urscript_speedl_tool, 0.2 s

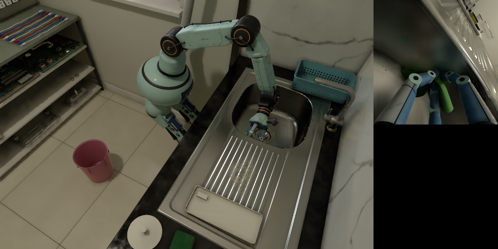R 297 948 674, -42 44 -80, -90 -28 32, 6, tips 0 -1 146, 1 16 145, -15 5 140. Base. Camera 1714, -1 77 64, 100 1 0

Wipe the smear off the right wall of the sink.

speedl(in_tool([0.015, -0.115, 0.010, 0.00, 0.00, 0.00]), a=5)
rq_move(230)
set_thumb([0.000, 0.000, 0.000])
set_index([0.000, 0.000, 0.000])
set_middle([0.000, 0.000, 0.000])
set_base([0.000, 0.000, 0.00])
